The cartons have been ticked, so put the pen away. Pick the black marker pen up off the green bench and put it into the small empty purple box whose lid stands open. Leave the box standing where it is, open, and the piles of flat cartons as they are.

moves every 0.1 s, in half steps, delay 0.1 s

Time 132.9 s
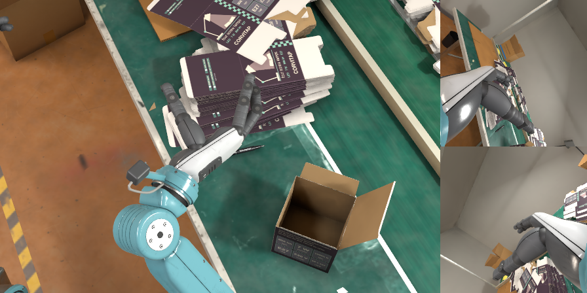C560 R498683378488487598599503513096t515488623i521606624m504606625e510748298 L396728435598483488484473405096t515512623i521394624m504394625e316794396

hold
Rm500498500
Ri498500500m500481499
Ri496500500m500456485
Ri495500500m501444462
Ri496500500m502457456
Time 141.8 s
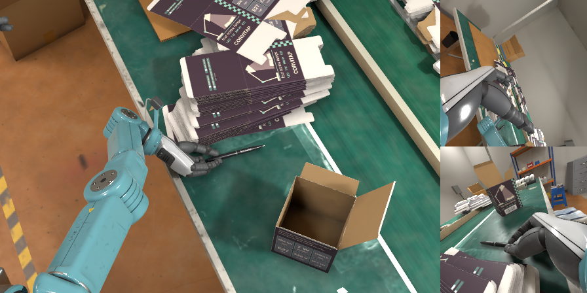C560 R499819424583547531535500406000t517537624i516556625m507544564e454764373 L396728435598483488484473405096t515512623i521394624m504394625e316794396

R500498500498500501500
R502492499498498504500
R502478499495494508500t500510497i501492497
R503462498492490510500t501506498i501495498
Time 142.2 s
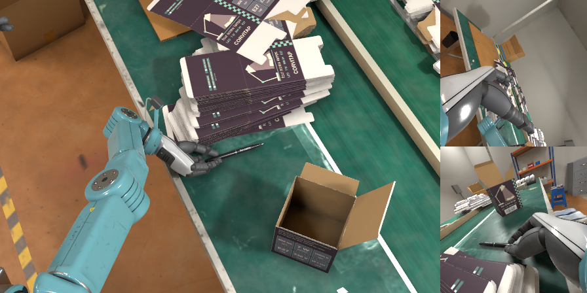C560 R499817424581550532537499407000t515537624i516556625m507545563e459760373 L396728435598483488484473405096t515512623i521394624m504394625e316794396

R505446492488486515500t501505499m500500501
R505434490484482520500m500499502
R507420478479480523500t501506498i500494498
R512408466475476528500t501508498i500493498m500499500
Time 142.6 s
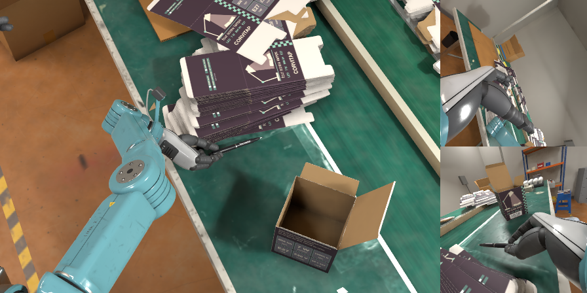C560 R499806422571561535547495412000t516537624i517557625m507545564e474744368 L396728435598483488484473405096t515512623i521394624m504394625e316794396

R517400453475474531500t502509497i501492497m500501499
R523398444473472532500t502510497i502490497
R530400435473472532500t502511496i502489496m500501499e567400409
R536404427473472532500e558412398
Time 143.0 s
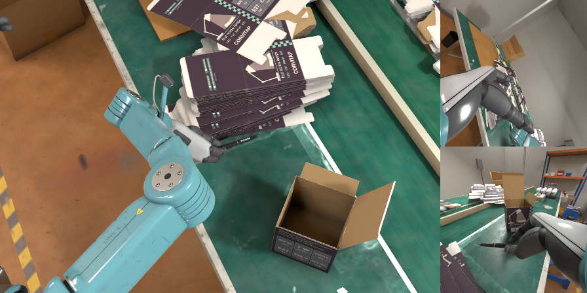C560 R502785412548581533565492425000t516537624i516557625m507545564e491723352 L396728435598483488484473405096t515512623i521394624m504394625e316794396

R542408421474474529500
R549414421475476528500
R557420423479478526500
R565426424479478523500
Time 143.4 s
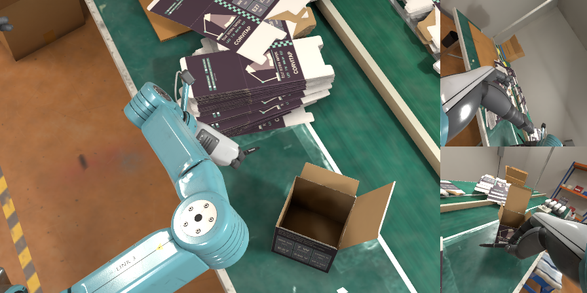C560 R512765393521595523581496442000t516538624i516557625m507545563e502713328 L396728435598483488484473405096t515512623i521394624m504394625e316794396

R575434425480480520500
R585440428481482519500
R591456439483484518500
R592476447485486514500
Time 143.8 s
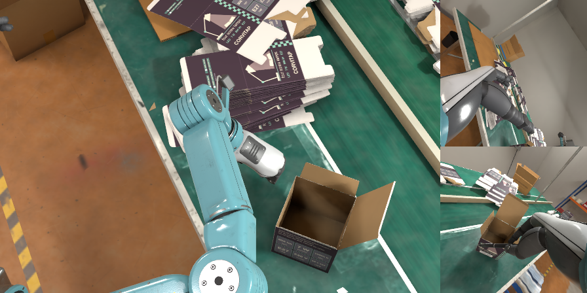C560 R527753379506599514588502453000t516538624i516557625m507545563e506715311 L396728435598483488484473405096t515512623i521394624m504394625e316794396

R582502461489490509500
R568522473494494506500
R550534485497496502500
R532534491
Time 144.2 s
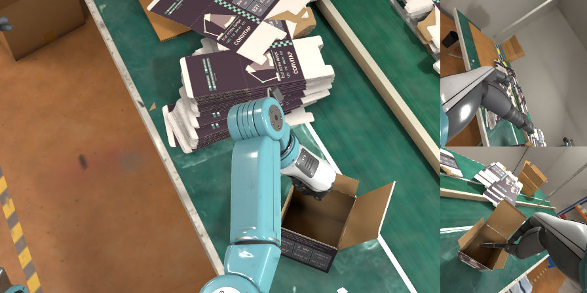C560 R543754371497600507591506458000t516538624i516557625m507545563e508719307 L396728435598483488484473405096t515512623i521394624m504394625e316794396

R517524496t502507498i501493497
Rt501504499i500496498
Ri500496499m500499501
Rt501504499m500499502
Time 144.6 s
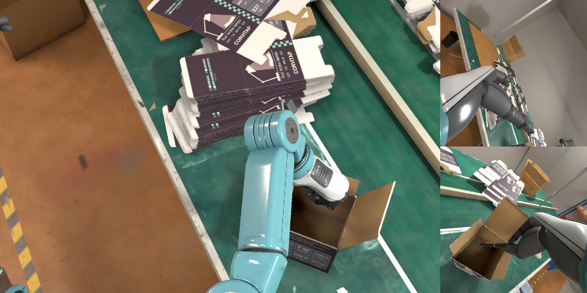C560 R546758370498600507591505459000t516537624i516557625m507545563e508720306 L396728435598483488484473405096t515512623i521394624m504394625e316794396

hold
R501510502
R502526506
R501542509
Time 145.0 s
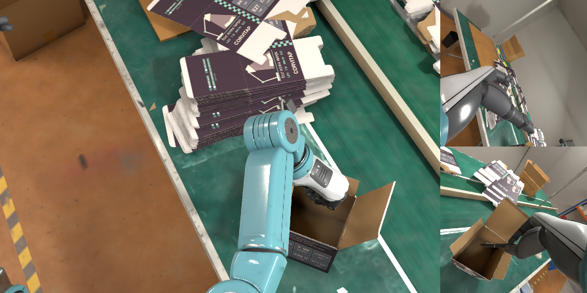C560 R546761371498600507591505459000t517537624i516557625m507544565e508721307 L396728435598483488484473405096t515512623i521394624m504394625e316794396

R502556511
R503568508
R502580506
R502580506502500499500
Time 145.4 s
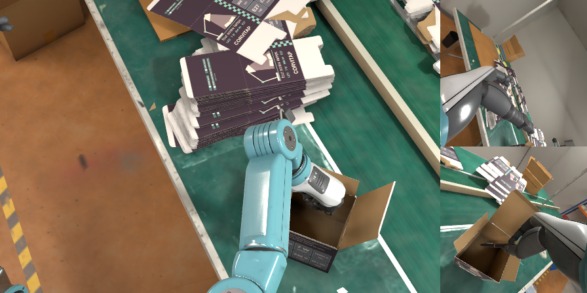C560 R547775372498600507591505459000t517537624i516557625m507544565e509725308 L396728435598483488484473405096t515512623i521394624m504394625e316794396

R500572504
R499558503i501495498m500500501
R500546500
R501532502
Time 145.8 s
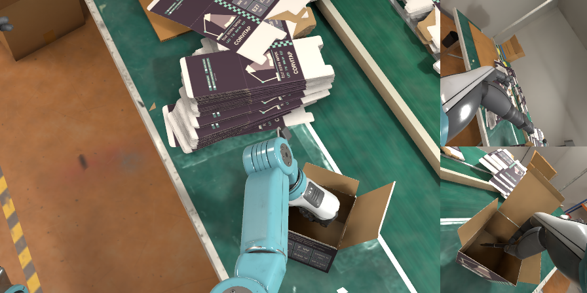C560 R547787373498600507591505459000t517537624i516557625m507544565e510729309 L396728435598483488484473405096t515512623i521394624m504394625e316794396

R500522500
R500512500
hold
hold
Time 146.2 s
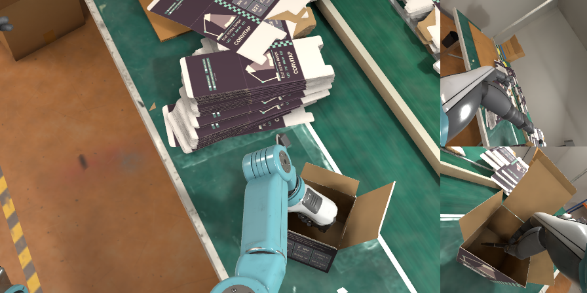C560 R547791373498600507591505459000t517537624i516557625m507544566e510730309 L396728435598483488484473405096t515512623i521394624m504394625e316794396

hold
Rt500502500i500498500
R498496501t500499500i500501500
R498482501
R500466500t500498500i500502500
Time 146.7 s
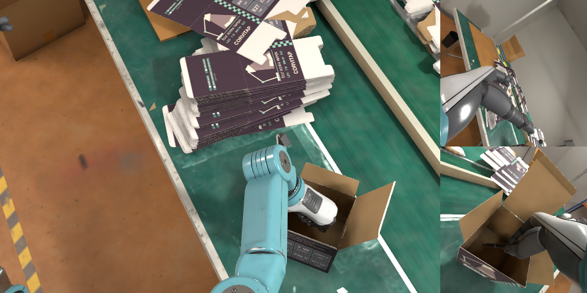C560 R547790373498600507591505459000t517536625i516558625m507544566e510729309 L396728435598483488484473405096t515512623i521394624m504394625e316794396

R500448500t500498500i500502500
R500432500t500495500i499505500m500500502
R498416501502502499500t499494500i499505500m500501503
R496408500502504496500t499498500i499502500m500501504
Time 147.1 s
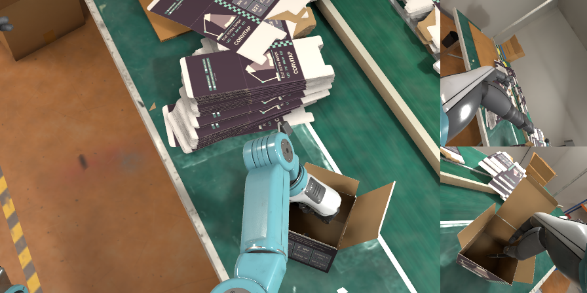C560 R547773373499600509591504458008t516531624i515563625m507545568e509726308 L396728435598483488484473405096t515512623i521394624m504394625e316794396

R491404501504504495500t499494500i500506500m500501503
R485404503505506492500t499490500i500511500
R476408504508510490500t500487500i500513500m499500502
R464414507510512486500t500490500
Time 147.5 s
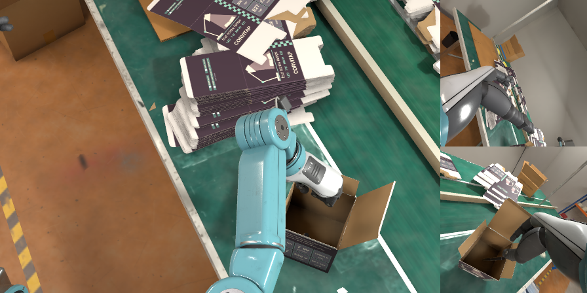C560 R544755374505599512589502454021t515522625i515572625m507545571e508721308 L396728435598483488484473405096t515512623i521394624m504394625e316794396

R447426510515516483500m500498504e491468508
R433442515516518480500i500502500m500500501e488462510
R429462515514518481500m500499502e485458510
R433480515514516484500e482454512
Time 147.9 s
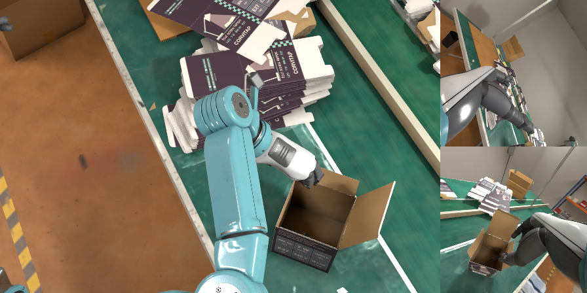C560 R531742377520595522582496443028t515517625i515577625m506544573e506713310 L396728435598483488484473405096t515512623i521394624m504394625e316794396

R445492511510512489500e482458509
R458498508507508493500e486470511
R477500505e493486507
Re497494502
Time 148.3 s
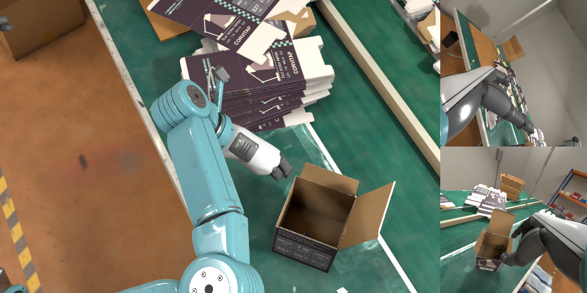C560 R522741379528592526578494438028t515517625i515577625m506544574e503707312 L396728435598483488484473405096t515512623i521394624m504394625e316794396

R500502500500500500500
hold
hold
hold
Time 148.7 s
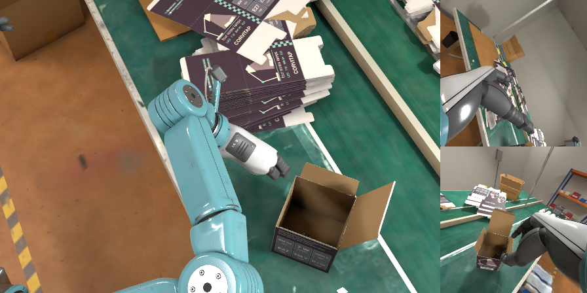C560 R522741379528592526578494438028t515517625i515577625m506544574e503706312 L396728435598483488484473405096t515512623i521394624m504394625e316794396

hold
hold
hold
hold
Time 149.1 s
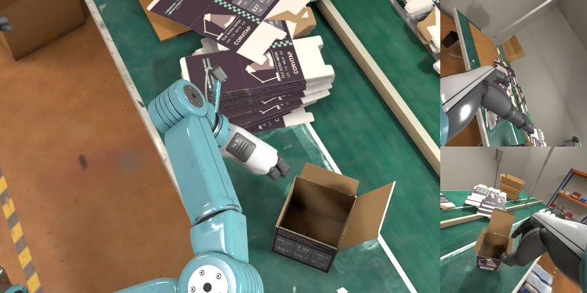C560 R522741379528592526578494438028t515517625i515577625m506544574e503707312 L396728435598483488484473405096t515512623i521394624m504394625e316794396

hold
hold
hold
hold
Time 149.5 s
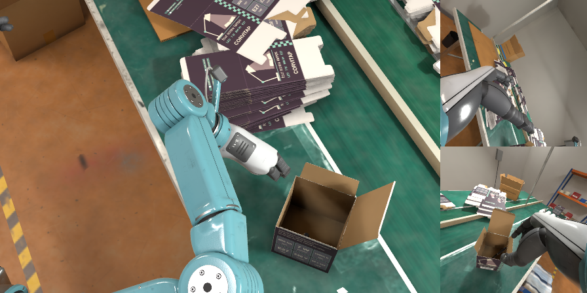C560 R522741379528592526578494438028t515517625i515577625m506544574e503707312 L396728435598483488484473405096t515512623i521394624m504394625e316794396

done
